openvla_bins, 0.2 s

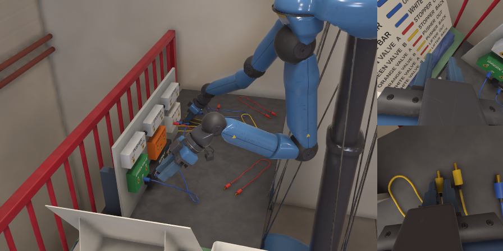R -2 -32 2211, -44 60 67, 48 -47 74, 13. L -81 147 1332, -70 67 23, -21 -51 84, 28. Base. Camera 1157, -3 -85 -53

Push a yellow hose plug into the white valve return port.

128 128 128 128 128 128 0 128 128 128 128 128 128 76 128 128 128
